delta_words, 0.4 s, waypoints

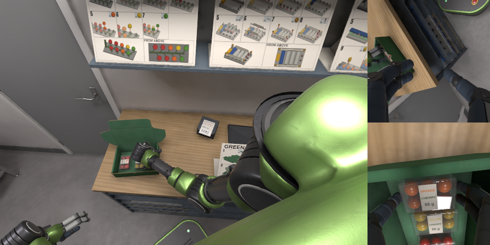R -202 922 415, 0 100 -2, 6 -2 -100, 86, tips 0 -52 145, 12 51 146, -12 51 146. L -424 797 76, 37 82 44, -63 57 -52, 50, tips 0 34 145, 12 -33 146, -12 -33 146. Base. Head -36 53. Camera 1832, 0 80 60, 100 0 0

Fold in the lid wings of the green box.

R up 8 open 9t500497500i500503500m500503500 L right 0 tipaway 0 open 1t500500500i500499500m500500500 B500500500
